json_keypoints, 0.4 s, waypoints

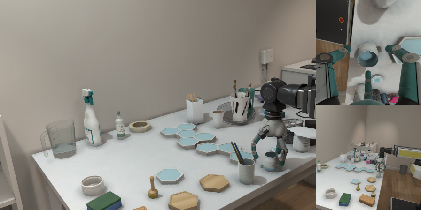R 507 12 51, 1 0 -100, 96 -27 1, 91, tips 0 -54 147, 46 27 147, -46 26 147. Camera -177 921 615, 81 -51 -30, -55 -83 -8
{"arm": {"points": [506.8, 12.3, 171.0, 454.0, 27.7, 50.7, 560.9, -2.7, 51.3], "thumb": [0.0, -53.8, 146.9], "index": [46.4, 26.8, 146.7], "middle": [-46.4, 26.3, 147.0]}}

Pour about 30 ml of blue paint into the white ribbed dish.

{"arm": {"points": [506.7, 12.3, 155.9, 453.9, 27.7, 35.6, 561.1, -2.7, 36.3], "thumb": [0.0, -53.6, 146.9], "index": [46.3, 27.5, 146.8], "middle": [-46.7, 26.6, 147.0]}}
